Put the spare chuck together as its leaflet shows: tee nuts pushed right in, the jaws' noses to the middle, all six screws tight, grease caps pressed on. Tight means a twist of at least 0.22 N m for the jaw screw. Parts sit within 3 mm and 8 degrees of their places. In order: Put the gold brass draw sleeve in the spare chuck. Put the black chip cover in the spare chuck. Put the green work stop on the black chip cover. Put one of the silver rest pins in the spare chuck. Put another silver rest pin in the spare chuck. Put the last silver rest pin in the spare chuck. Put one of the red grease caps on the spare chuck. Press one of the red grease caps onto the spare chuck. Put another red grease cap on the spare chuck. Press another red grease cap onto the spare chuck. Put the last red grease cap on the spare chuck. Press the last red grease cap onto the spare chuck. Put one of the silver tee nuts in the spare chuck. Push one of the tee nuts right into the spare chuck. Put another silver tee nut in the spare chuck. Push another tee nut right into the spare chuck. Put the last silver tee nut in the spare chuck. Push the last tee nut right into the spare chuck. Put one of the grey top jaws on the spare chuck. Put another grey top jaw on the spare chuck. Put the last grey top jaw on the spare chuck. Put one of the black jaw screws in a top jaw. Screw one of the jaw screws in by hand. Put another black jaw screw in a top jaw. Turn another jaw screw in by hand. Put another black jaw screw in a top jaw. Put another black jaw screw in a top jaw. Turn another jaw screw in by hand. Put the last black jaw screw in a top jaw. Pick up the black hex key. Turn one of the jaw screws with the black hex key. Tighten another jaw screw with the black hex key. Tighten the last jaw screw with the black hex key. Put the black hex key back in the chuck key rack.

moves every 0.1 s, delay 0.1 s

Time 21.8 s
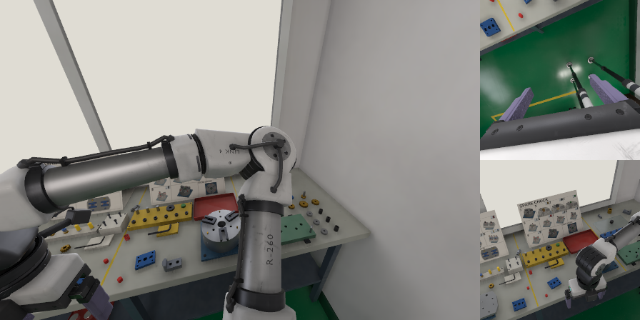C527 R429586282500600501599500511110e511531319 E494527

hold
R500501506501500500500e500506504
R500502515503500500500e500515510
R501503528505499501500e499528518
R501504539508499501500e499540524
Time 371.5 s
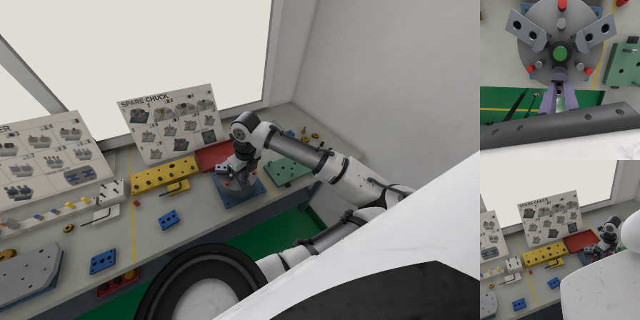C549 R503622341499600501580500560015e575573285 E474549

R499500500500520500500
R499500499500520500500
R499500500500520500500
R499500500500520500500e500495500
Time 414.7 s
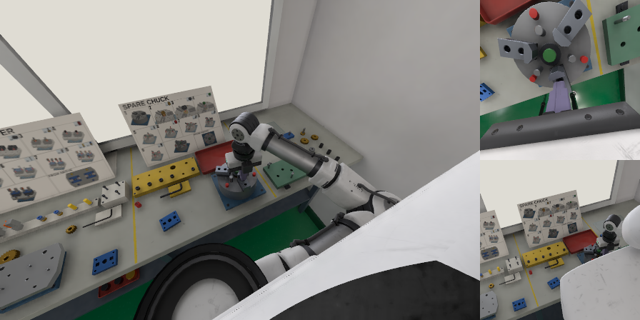C549 R503624341500600501595500531000e573584287 E474549

R497482500500500500513
R489481502500496500500
R479485503500491500516e493456514
R471490504500487500500
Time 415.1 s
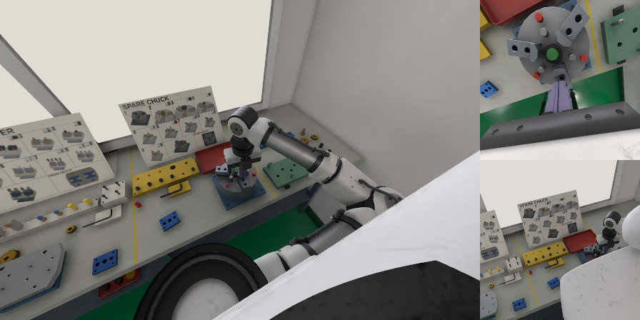C549 R499618341499600501594500534013e572575291 E474549

R469494504500486500507
R466498505500485501500
R466498506500485500511
R465498505500484500500
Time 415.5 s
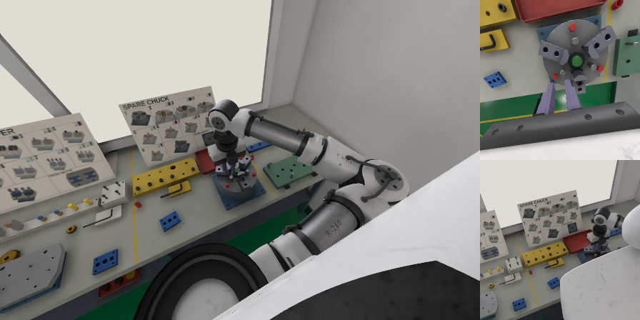C549 R486616343499600501585500553024e564571303 E474549

R465499505500484500504e476495528
R465501506500485500500
R466503507500485500500
R463505508500485501500
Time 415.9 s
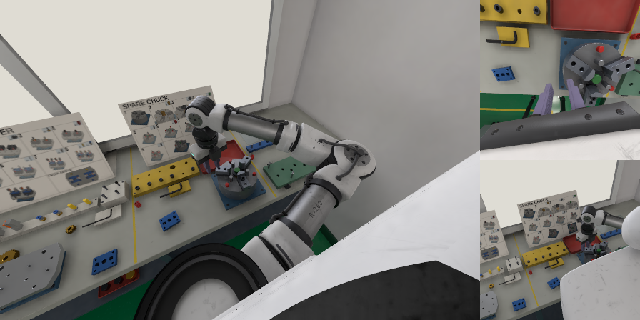C549 R471615346500600500571500570028e554569315 E474549

R461509509500485501500
R460512510500485500500e467503526
R460515512501486500500
R460515512501486500500
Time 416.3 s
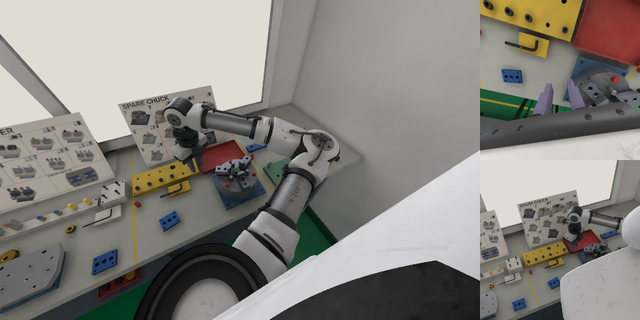C549 R455620349499600500554501584028e540572326 E474549

R460516512500486501500
R460515512500485501500
R461515512501485500500
R464516511501486500500e465504513
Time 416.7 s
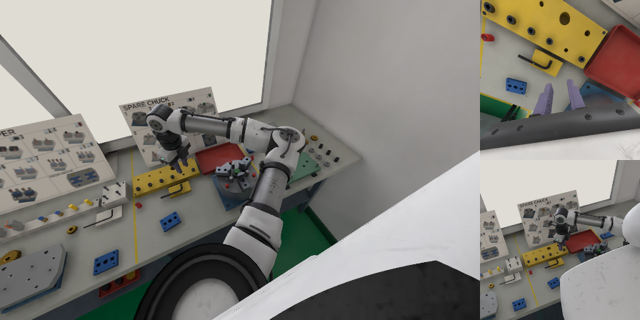C549 R438627355499600499535501594028e524576334 E474549

R467519510500487500500
R474525509500490501500
R481531506501494501500
R490527504
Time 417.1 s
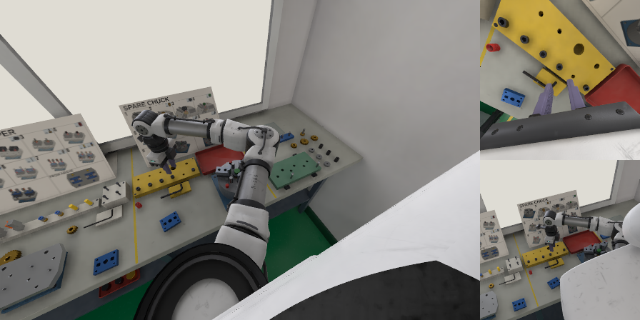C549 R425636359499600499519501598028e513581337 E474549

R497517501
R501508500500500500500
hold
R500500500
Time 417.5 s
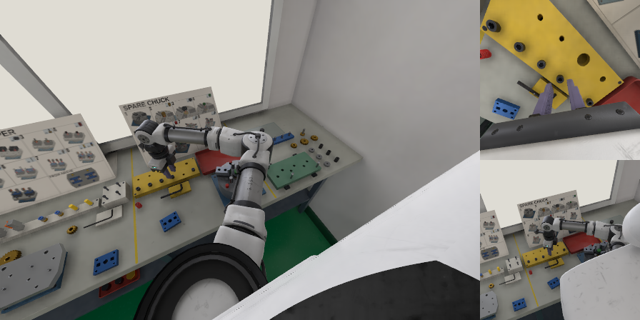C549 R424643359499600500517500598028e512583337 E474549

hold
R500499500500500500503
R501504501
R502510502
R502513502
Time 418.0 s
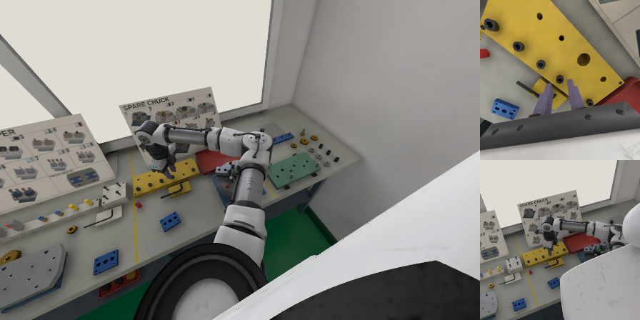C549 R424646360499600500517500598031e512584337 E474549

R501511501500501500495
R500508500
R500505500
R500502500501500500505
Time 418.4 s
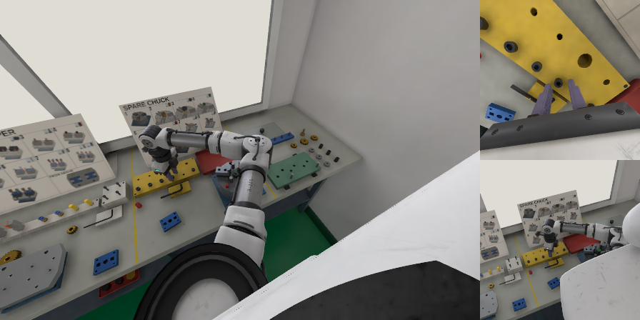C549 R424649360499600500518500598026e512586337 E474549

hold
hold
R500500500500500500474
hold
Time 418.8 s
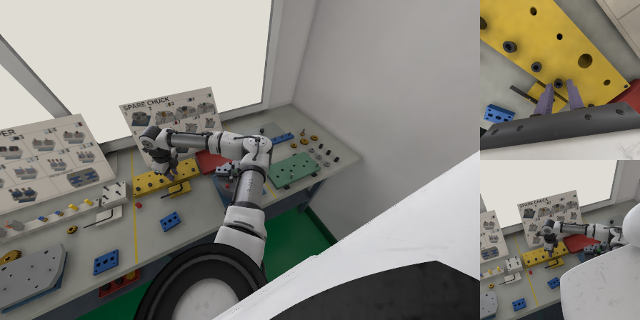C549 R424649360499600501518499598015e512586337 E474549

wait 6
R500502500
hold
hold
R500500500
R499497500
R499489500
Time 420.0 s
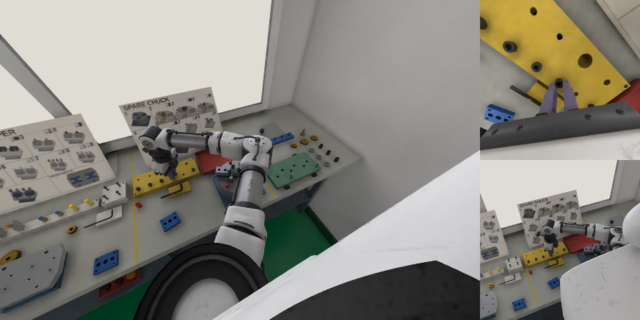C549 R424649360499600501518499598013e512586337 E474549

R500480500
R502475500e502485501
R504473499
R511471495
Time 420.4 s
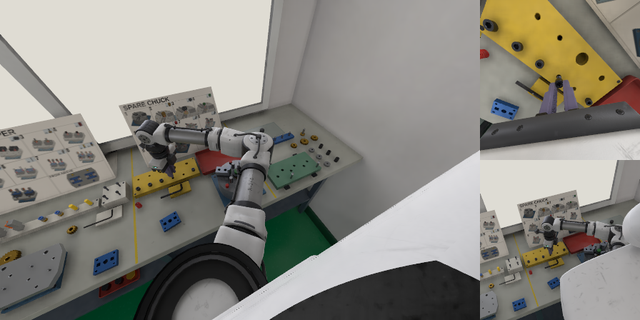C549 R424640360499600501518499598013e513580337 E474549

R519469491499499500500
R526468489
R530468488e528483491
R532469487
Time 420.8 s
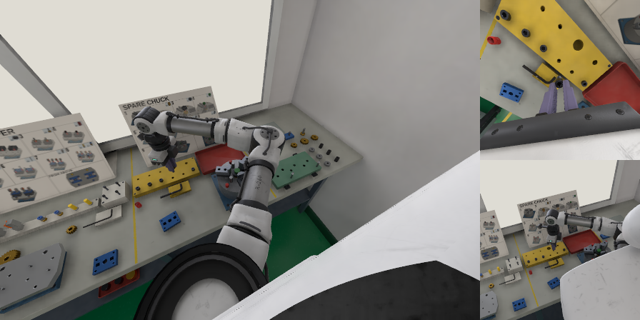C549 R433626356499600500517500598013e523575334 E474549

R533472487
R536479488
R540486489
R543493489e539498477
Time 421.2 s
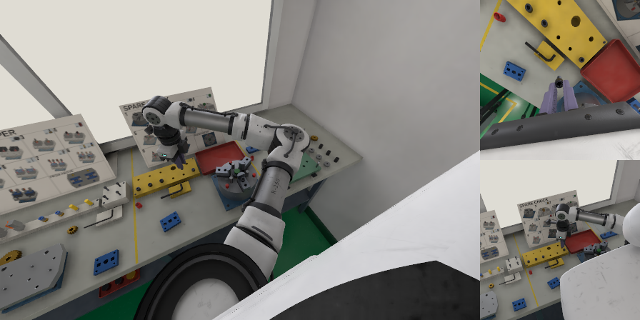C549 R448617351499600501517500598013e537572327 E474549

R545496489
R545497489e540491469
R545497489e539484465
R546496489
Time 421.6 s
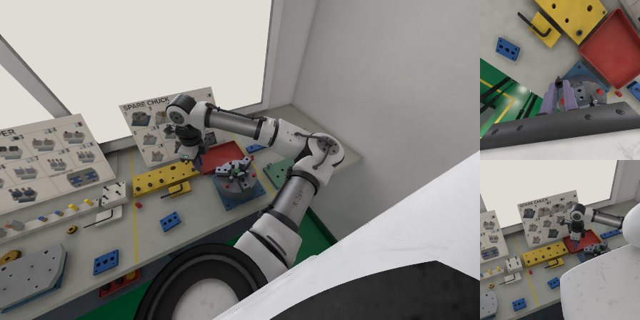C549 R466614346499600500517500598013e554568314 E474549

R546495490e534498463
R545497489
R545497489
R545497488e527494456
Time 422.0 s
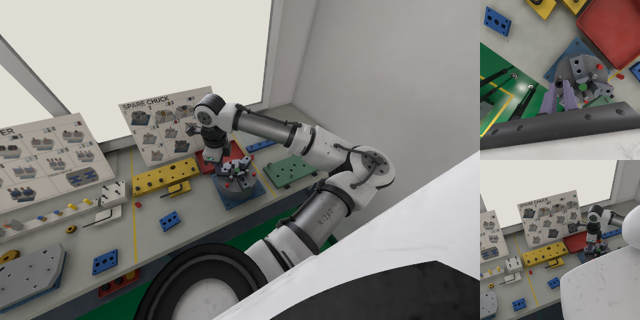C549 R485612341499600500517500598013e567569298 E474549

R544498488e525485453
R538502490
R530508493
R518517496e508510481
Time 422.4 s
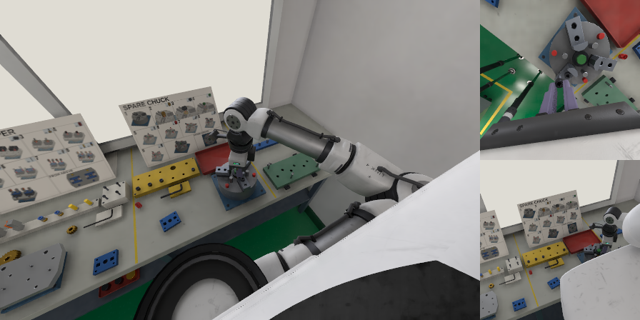C549 R504614336499600500517500598013e576568282 E474549

R508522498
R502519499
R500511500
R500506500
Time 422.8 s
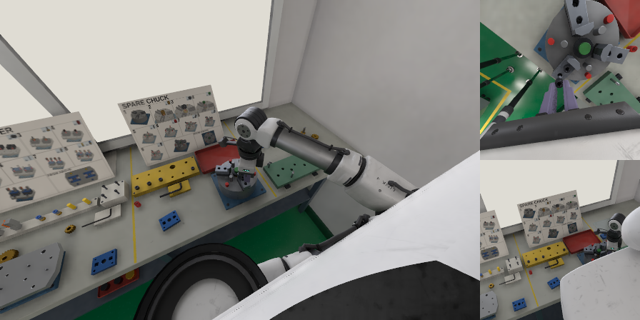C549 R506619335499600500517500598013e577569279 E474549

hold
hold
hold
R500501500
R501501501
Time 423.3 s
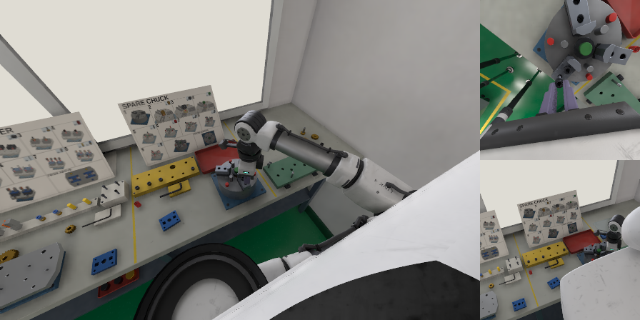C549 R506620335499600500517500598013e577570279 E474549

R501502501
R501502500
R500504500
R500505500
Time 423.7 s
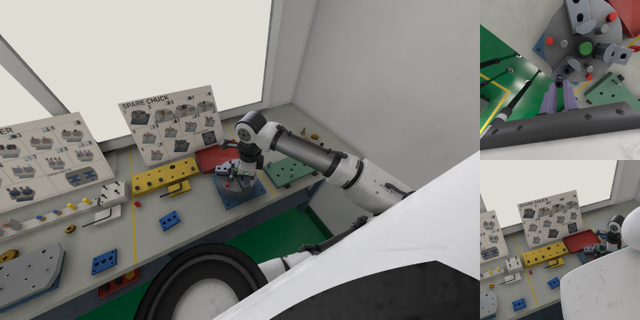C549 R506621336499600500517500598013e577571279 E474549

hold
hold
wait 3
R500499500
hold
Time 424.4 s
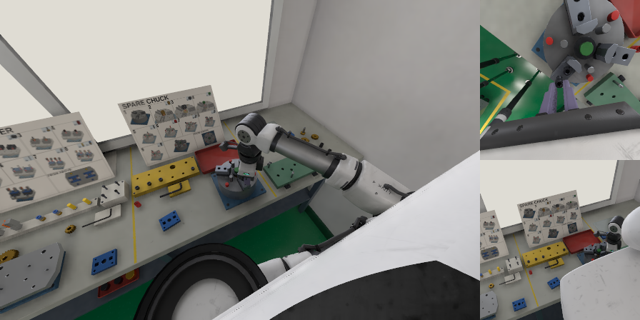C549 R506622336499600500517500598013e577571279 E474549

R500499500
hold
hold
R500503499
R500506499
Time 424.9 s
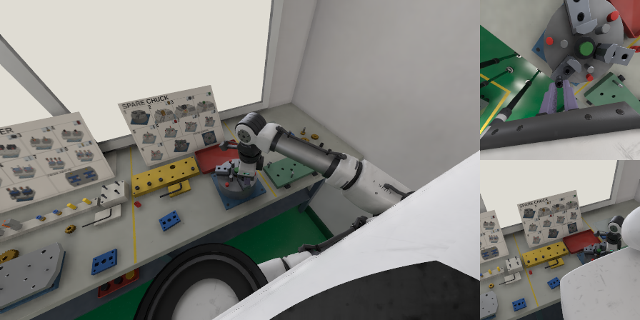C549 R506622336499600500517500598013e577571279 E474549

R500507500
R500506500
R500505500
R500504500500501500500
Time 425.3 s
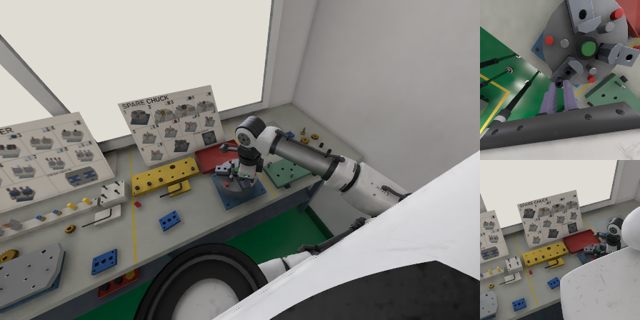C549 R506625335499600500517500598013e577573279 E474549

R500502500500508500500
R500502500500516500500
R500502499500520500500e500497499
R499502499500520500500
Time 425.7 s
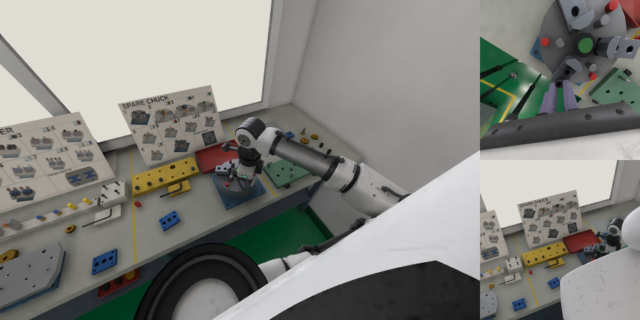C549 R506625335499600500535500594013e577572278 E474549

R499502500500520500500
R499502500500520500500
R499502500500520500500e500496499
R499502500500520500500
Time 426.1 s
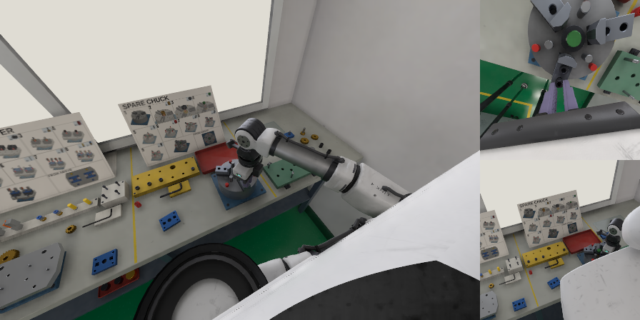C549 R506624335499600500560500580013e577571278 E474549

R499502500500521500500
R499502500500521500500
R499502500500520500500
R499502500500520500500
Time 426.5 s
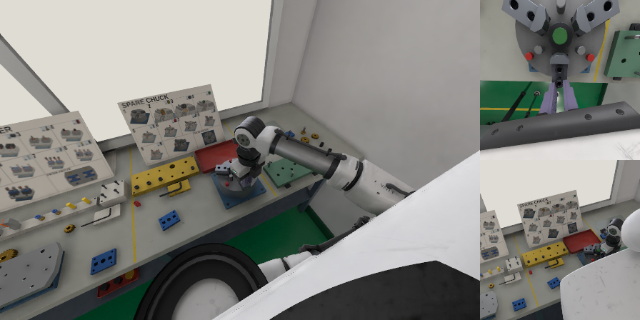C549 R506623335499600501581500559013e577569278 E474549

R499502500500520500500
R499502500500520500500e500495501
R499502500500520500500
R499502501500520500500
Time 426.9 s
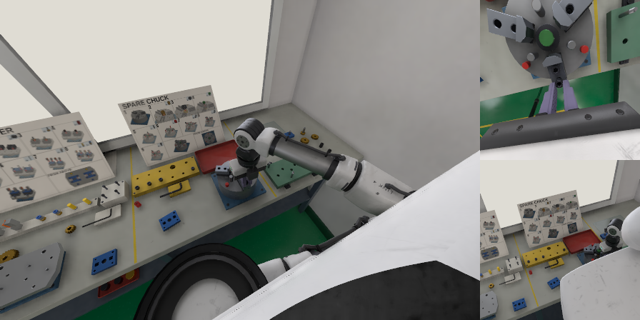C549 R506626335499600501594500534013e577570278 E474549

R499502501500520500500
R499502501500521500500e499496500
R499502501500521500500
R499502501500520500500
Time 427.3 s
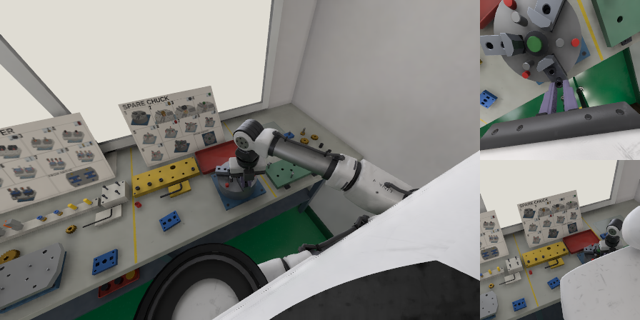C549 R505624335500600501600500505013e577567279 E474549

R499502501500520500500
R499502501500520500500
R499502501500520500500
R499502501500520500500e499495501
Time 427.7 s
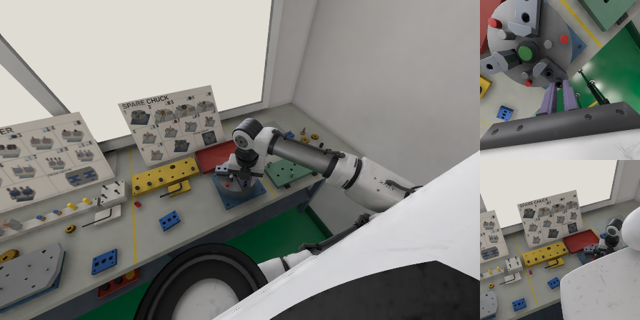C549 R505625335500600501597500477013e576566279 E474549

R499502501500520500500
R499502501500519500500
R499502501500512500500
hold
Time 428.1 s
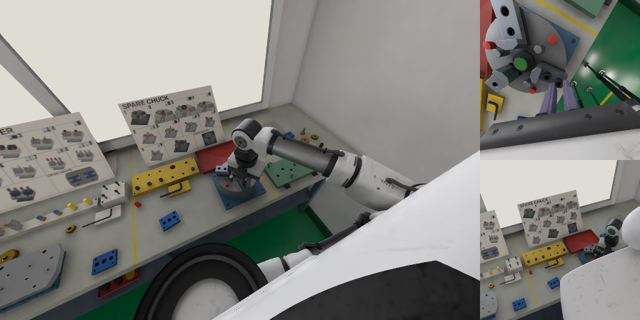C549 R505625335500600501589500454013e576565279 E474549

R500502501500501500500
hold
hold
R500499501
R500497500
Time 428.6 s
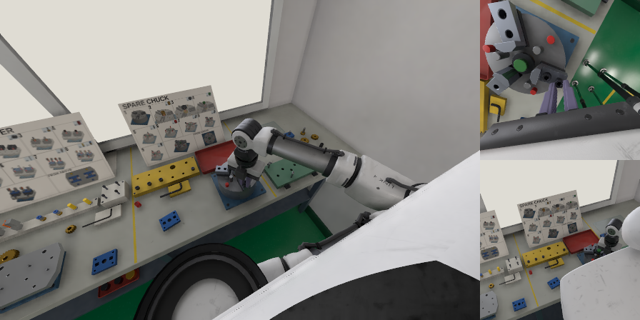C549 R505625335500600501588500453013e576565279 E474549

hold
hold
R500497501500500500514
R500497501500500500511
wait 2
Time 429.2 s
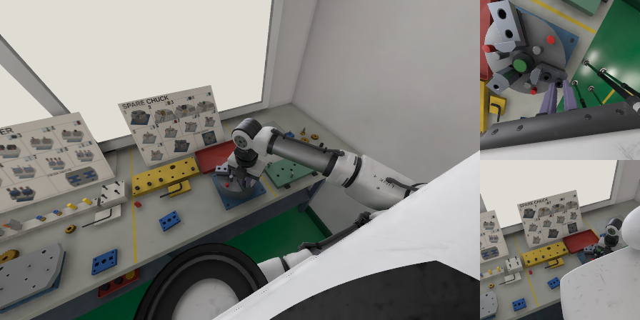C549 R505625335500600500588500453013e576565279 E474549

hold
R500500499
R500499499
R500496500
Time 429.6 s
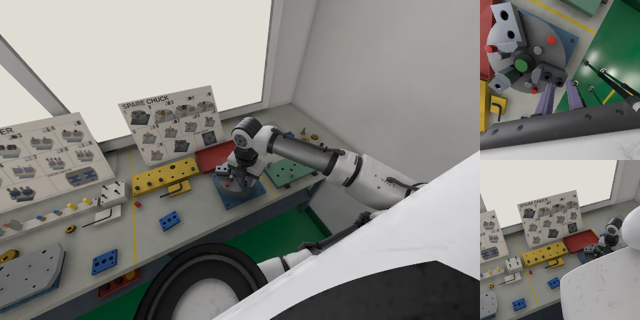C549 R505624335500600501588500453024e576564279 E474549

R500492500500500500516
R500488500
R500485499e499490498
R500490499
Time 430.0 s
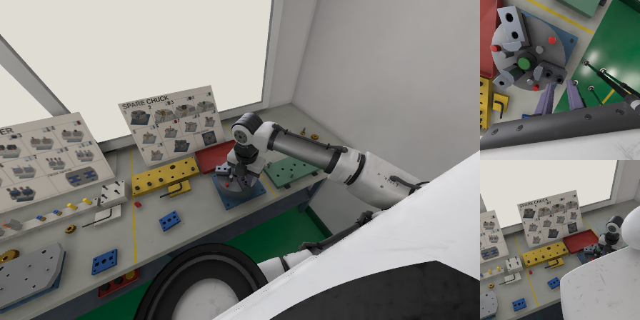C549 R505618335500600501588500453040e576562279 E474549

R500496500
hold
hold
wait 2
R500500500500497500500
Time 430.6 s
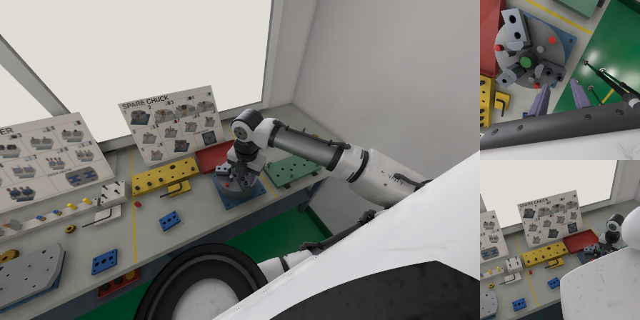C549 R505618335500600501588500453040e576561278 E474549

R499500501500493500500
R498500502500489500500
R497500502500486500500
R497500502500484500500
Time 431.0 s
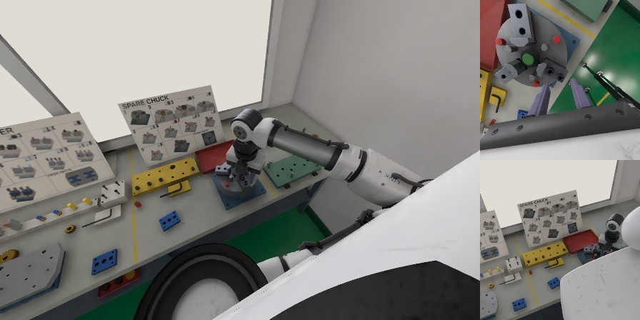C549 R504618335500600501594500466040e576562280 E474549

R497499502500484500500
R497499503500484500500
R497500503500484500500e498501504
R497500502500484500500
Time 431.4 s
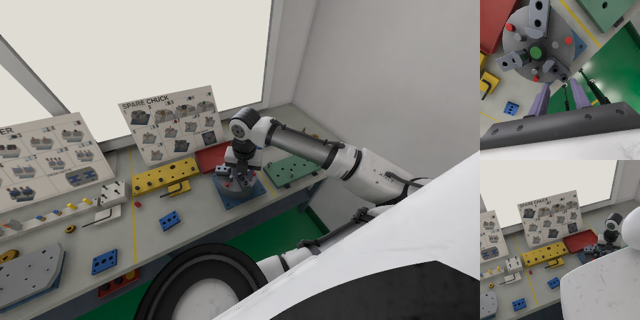C549 R502617336500600501600500492040e575563282 E474549

R497499502500485500500
R497499502500485500500
R498500502500484500500
R498500502500484500500
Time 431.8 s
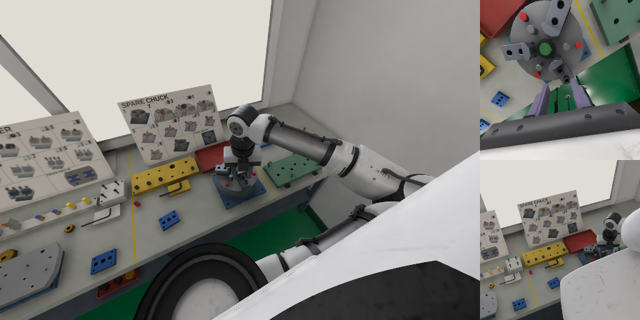C549 R501617337499600501599501512040e574564284 E474549

R497499502500484500500e499501504
R497499502500484500500
R497500502500485500500
R497500502500485500500
